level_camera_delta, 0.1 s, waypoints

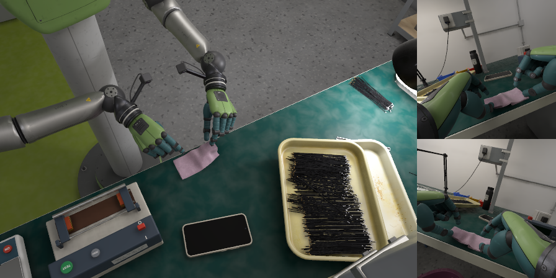R -68 735 426, 64 75 -19, 39 -53 -75, 9, tips 13 26 124, 21 55 126, 6 45 63, -10 43 56, -22 42 51. L 18 740 467, -19 75 -63, -40 53 75, 10, tips 15 -29 124, 15 -65 125, 6 -43 74, -10 -40 66, -21 -39 59. Camera 783, 2 85 53, 100 -2 0

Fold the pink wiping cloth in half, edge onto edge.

R500500500500500500501t500501500i500500500m500500500r500499501l500500500 L499500499501500500503t499505500i502501500m500500500r500500500l500500500
